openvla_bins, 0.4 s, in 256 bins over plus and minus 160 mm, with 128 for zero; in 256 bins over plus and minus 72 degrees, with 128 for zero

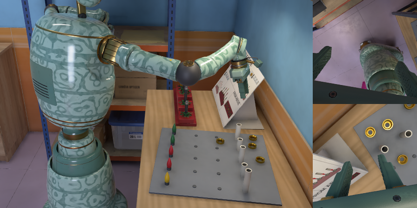R 379 -47 1472, 24 91 33, -45 41 -79, 45. L -307 -295 1982, -1 88 47, 72 33 -60, 110. Base. Camera 849, 1 -88 -47

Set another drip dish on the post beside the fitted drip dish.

155 196 130 129 132 133 104 128 128 128 128 128 128 255 128 128 128
